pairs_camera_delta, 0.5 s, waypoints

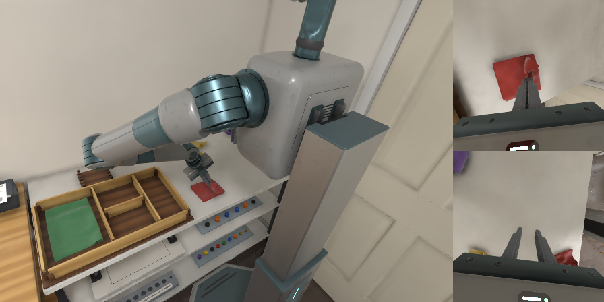R 45 -61 1437, -9 94 33, 32 34 -88, 34. L -85 153 1205, 28 59 76, 75 -62 21, 3. Base. Camera 855, 12 -82 -56

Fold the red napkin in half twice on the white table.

R: position x=+0 y=+0 z=+0 | L: position x=-16 y=+21 z=+3 rotation rx=+3.0 ry=+2.7 rz=-3.2 grip=-3 | base forward=+0 left=+0 turn_left=+0.0
